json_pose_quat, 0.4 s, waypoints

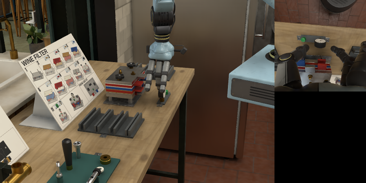R 579 -52 101, 0 0 -100, -33 94 0, 72, tips 0 -49 176, 30 124 157, 0 46 178, -30 124 157. Camera -209 1205 684, 54 -74 -39, -81 -58 -2
{"arm": {"position": [0.579, -0.052, 0.101], "rotation": [0.000, 0.168, -0.986, 0.002], "gripper": 0.072, "thumb": [0.000, -0.049, 0.176], "index": [0.030, 0.124, 0.157], "middle": [0.000, 0.046, 0.178], "ring": [-0.030, 0.124, 0.157]}}

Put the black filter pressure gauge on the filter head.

{"arm": {"position": [0.579, -0.052, 0.060], "rotation": [0.001, 0.162, -0.987, 0.002], "ring": [-0.030, 0.124, 0.158]}}
